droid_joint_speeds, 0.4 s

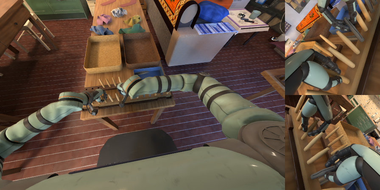R joints 62 29 -68 117 57 -96 89, 403 41 110, 0 0 -100, 83 56 0, 1, tips 11 32 104, 21 50 105, 4 40 103. L joints 26 57 -41 131 51 -76 60, 402 164 83, 4 -2 -100, -87 49 -5, 3, tips 14 -31 104, 21 -45 105, 7 -48 105. Torso joints 231. Base. Camera 133 -11 595, 45 -10 -89, -16 -99 2

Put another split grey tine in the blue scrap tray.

[-0.08, -0.02, -0.06, -0.09, -0.16, 0.13, -0.07, 0.66, 0.002, -0.038, 0.002, -0.003, 0.021, 0.000, 0.001, 0.050, 0.005, 0.00, 0.00, 0.00, 0.00, 0.00, 0.00, 0.00, 1.00, 0.000, 0.000, 0.000, 0.000, 0.000, 0.000, 0.000, 0.000, 0.000, 0.000, 0.000, 0.000, 0.000]
